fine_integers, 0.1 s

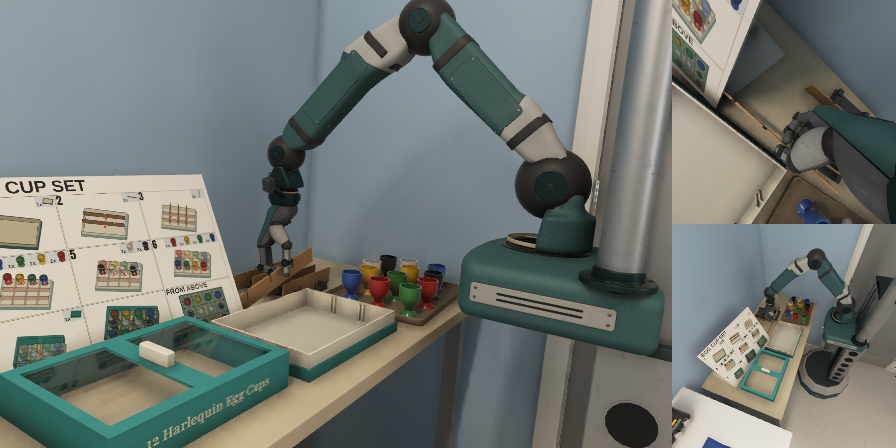R 522 73 80, -60 3 -80, 79 -4 -61, 0, tips 19 54 117, 23 63 101, 4 67 105. Base. Camera -95 908 354, 52 -84 -16, -84 -53 6
52155,7281,7992,-18921,-17899,6039,0,1893,5431,11738,2309,6298,10130,385,6729,10472,0,0,0

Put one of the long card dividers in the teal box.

48054,10769,8110,-18717,-18110,6181,0,1813,6434,11133,2250,6066,10145,376,6724,10419,10,0,-3
